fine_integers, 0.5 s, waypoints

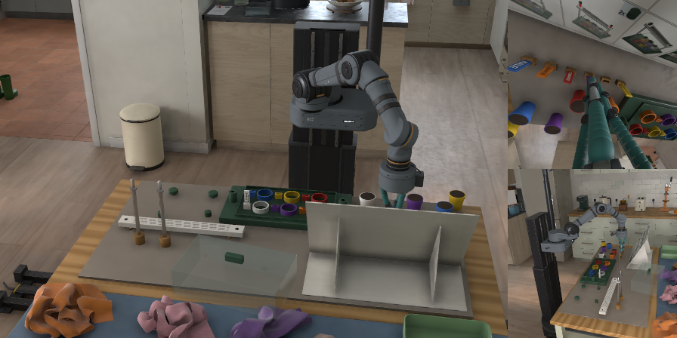R 575 263 70, 0 0 -100, 87 -50 0, 6. Base. Camera 2207 186 1141, -86 -17 -48, -19 98 -2
57470,26347,6970,-27160,-15746,-75,555,0,0,0

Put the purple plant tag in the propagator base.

56069,20533,13039,-27166,-15743,-43,600,1,-4,0
